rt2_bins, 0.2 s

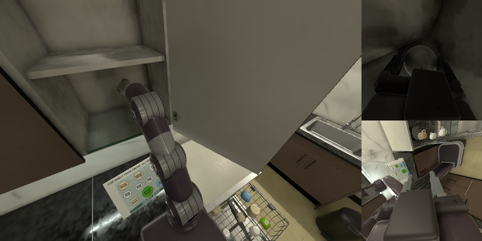R 289 -402 1269, 1 70 -71, -1 -71 -70, 42. L 123 777 1478, 43 56 -71, 80 -61 0, 85. Base. Head 60 40. Camera -17 75 1878, 38 66 -64, 87 -50 0

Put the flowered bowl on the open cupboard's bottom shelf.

0 128 128 128 128 128 128 141 128 128 124 126 129 128 37 128 128 128 128 128
